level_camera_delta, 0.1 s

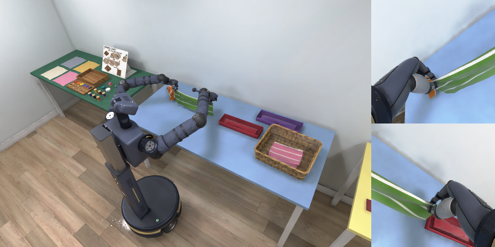R 86 1150 1438, 2 99 10, 60 -9 80, 0, tips 15 37 125, 17 51 126, 7 45 63, -10 43 56, -22 42 51. L -202 1150 1654, 8 100 5, -59 9 -80, 0, tips 15 -39 125, 16 -53 126, 7 -45 63, -10 -43 56, -22 -42 51. Base. Camera 1336, -7 69 72, 99 10 0

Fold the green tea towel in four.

R510510512499500499500t501512496i502488496m500500501r500500500l500500500 L510511512499501499500t501486495i502512495m500501501r500500500l501501501 B500500500
